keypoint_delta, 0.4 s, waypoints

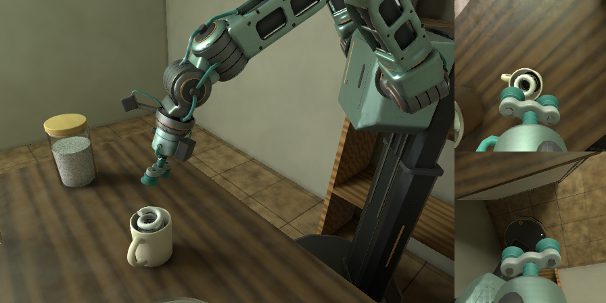R 82 174 927, -1 99 -11, -64 8 76, 40. L -122 352 502, -32 94 -12, 32 22 92, 40. Camera 1443, 2 50 87, 100 -4 0

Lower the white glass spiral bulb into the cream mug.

R500500500 L546473516432475476444453480
